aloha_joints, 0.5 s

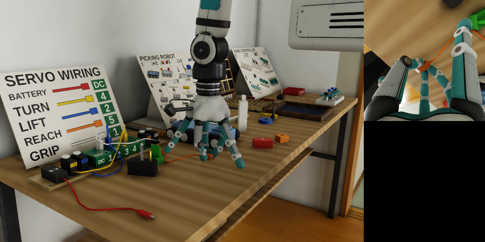R joints -19 49 124 1 7 89, 419 127 57, 0 0 -100, 32 -95 0, 15, tips 0 -15 147, 97 -32 142, 9 12 146, -9 13 146, -101 -33 139. Torso joints 799. Base. Camera -129 661 342, 75 -61 -26, -64 -77 0
[-0.336, 0.863, 2.160, 0.022, 0.120, 1.556, 0.10, 0.000, -0.015, 0.147, 0.097, -0.032, 0.142, 0.009, 0.012, 0.146, -0.009, 0.013, 0.146, -0.101, -0.033, 0.139, 0.799, 0.000, 0.000, 0.000]

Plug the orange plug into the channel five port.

[-0.227, 0.837, 1.906, -0.008, 0.395, 1.526, 0.00, 0.000, -0.010, 0.144, 0.102, -0.033, 0.138, 0.007, 0.008, 0.144, -0.008, 0.010, 0.145, -0.101, -0.033, 0.139, 0.799, 0.000, 0.000, 0.000]
